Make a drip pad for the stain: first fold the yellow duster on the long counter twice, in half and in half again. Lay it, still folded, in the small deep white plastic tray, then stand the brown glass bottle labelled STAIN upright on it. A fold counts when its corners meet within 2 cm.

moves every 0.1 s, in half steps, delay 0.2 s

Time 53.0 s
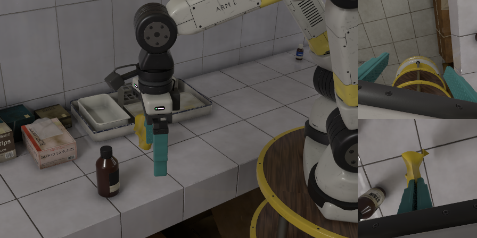C528 R482676566493600501579504561004e559558570 L488637470500600500482500598110e572546482

R528508473499476490500
R521506479498482492500
R512502490499490496500
hold
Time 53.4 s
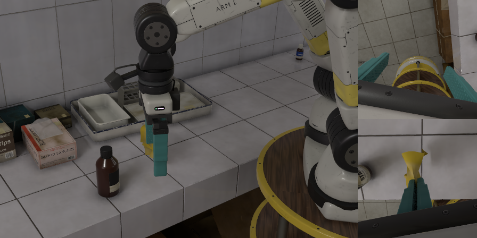C528 R487678560500600500565500576004e558558570 L488637470500600500482500598110e572546482

hold
hold
hold
R506512500488498510500
R508522500476498519500
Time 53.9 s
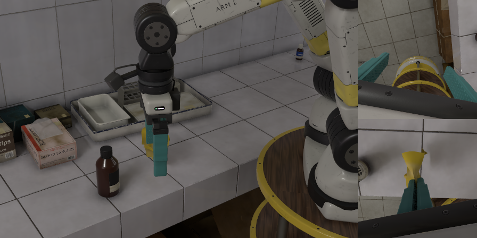C528 R488678559501600500564500576004e558558570 L488637470500600500482500598110e572546482

R509526502473500522500
R509526502471500523500
R511526501472500525500
R509524504472500525500
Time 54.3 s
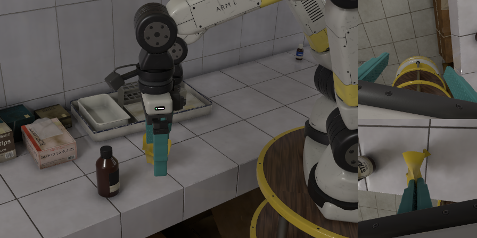C528 R489684559486597481562524575004e562556582 L488637470500600500482500598110e572546482

R509520504473500522500
R510520505476500519500
R510524507478500517500
R512528513480500516500
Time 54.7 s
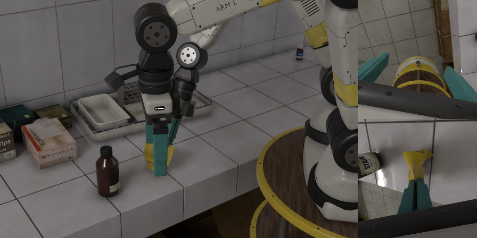C528 R491690560469587462555549567004e563560603 L488637470501600500482500598110e572546482

R515532516482500516500
R518536520482500516500
R521540523481500514500
R519536524486500510500
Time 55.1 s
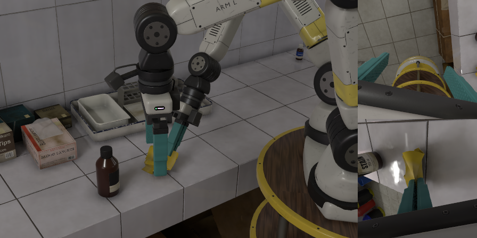C528 R494697563461579453550561561004e565577632 L488637470501600500482500598110e572546482

R518532518495500506520
hold
R501496496500500500523
R502484499
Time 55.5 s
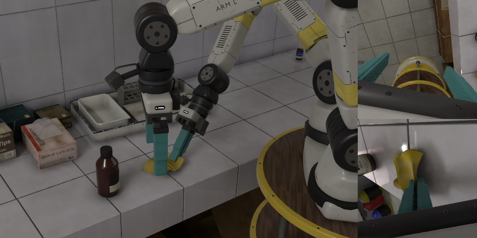C528 R497704567457574448547567557010e569590646 L488637470500600500482500598110e572546482

R512482513500500500507
R521478521505500496500
R521476521510500491500
R515470516516500485500
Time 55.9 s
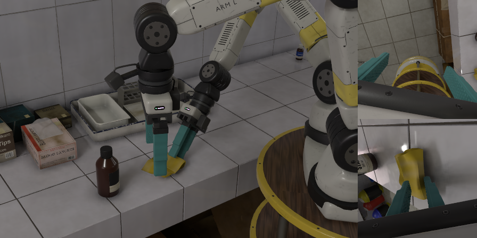C528 R499700569458575450548566558028e572584644 L488637470500600500482500598110e572546482

R509464516522500481508
R500464508524500481500
R490472503524500481500
R481478499522500481507e474458381
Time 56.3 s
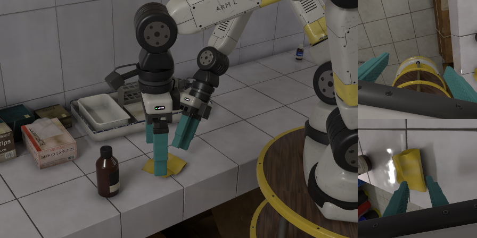C528 R500693572470588463556548568036e570563619 L488637470500600500482500598110e572546482

R476480495524500481500e470478396
R471480492526500480508
R466478491527500480500
R467480493527500480506
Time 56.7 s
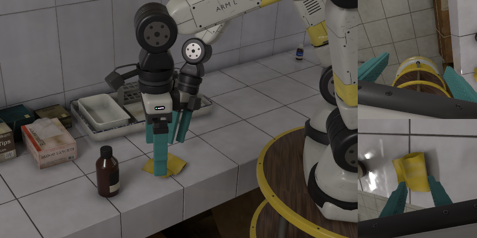C528 R494688571483596479561527574051e565557596 L488637470500600500482500598110e572546482

R469482492526500480500
R473484493522500483503
R480488495517500487500
R487490498512500492500
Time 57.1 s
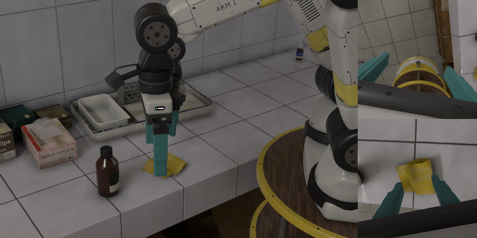C528 R488684569497600496564505577060e558559580 L488637470500600500482500598110e573546482

R493494498507500496500
hold
hold
R503504497500500500477
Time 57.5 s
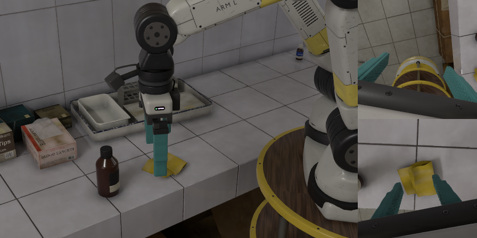C528 R486683569500600500564500577060e555560576 L488637470500600500482500598110e573546482

R503518482
R502536464498500501460
R503552451498500501460
R502560449501500502468
